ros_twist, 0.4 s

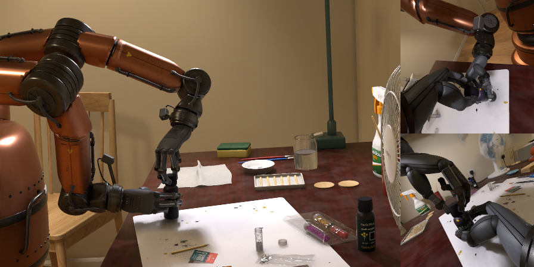R 524 -67 49, 69 67 -25, 70 -72 0, 23, tips 13 21 104, 20 57 105, 6 58 104, -8 36 46. L 522 -69 97, -1 0 -100, 47 88 0, 18, tips 11 -24 104, 20 -54 105, 5 -56 105, -8 -36 47. Camera 722 -1500 503, -8 97 -21, 99 7 -8

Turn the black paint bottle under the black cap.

right_twist: {linear: {x: 0.001, y: 0.000, z: 0.000}, angular: {x: 0.00, y: 0.00, z: -0.02}}
right_gripper: {position: 0.001}
right_thumb: {thumb_x: 0.000, thumb_y: 0.006, thumb_z: -0.001}
right_index: {index_x: 0.002, index_y: -0.007, index_z: -0.002}
right_middle: {middle_x: -0.001, middle_y: -0.007, middle_z: 0.002}
right_ring: {ring_x: 0.000, ring_y: 0.000, ring_z: 0.000}
left_twist: {linear: {x: -0.002, y: -0.001, z: 0.001}, angular: {x: -0.02, y: 0.00, z: 0.08}}
left_gripper: {position: 0.002}
left_thumb: {thumb_x: 0.000, thumb_y: 0.004, thumb_z: 0.002}
left_index: {index_x: 0.000, index_y: 0.000, index_z: 0.000}
left_middle: {middle_x: 0.000, middle_y: 0.000, middle_z: 0.000}
left_ring: {ring_x: 0.000, ring_y: 0.000, ring_z: 0.000}
